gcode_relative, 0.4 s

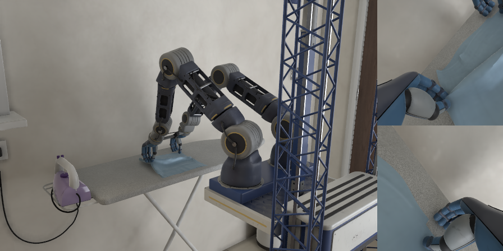R 844 -54 892, 0 0 -100, 100 5 0, 31, tips 11 16 105, 17 59 105, 3 59 105, -10 60 102. L 725 175 925, 0 0 -100, -100 -8 0, 0, tips 13 -36 102, 17 -48 104, 3 -46 105, -10 -44 102. Camera -620 1012 1498, 76 -60 -25, -62 -79 0

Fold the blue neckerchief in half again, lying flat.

T1 G91 G1 X8.7 Y3.2 Z1.2 A0.0 B0.0 C0.0 S23.9
T1 M100 (thumb) -0.3 2.4 -0.1
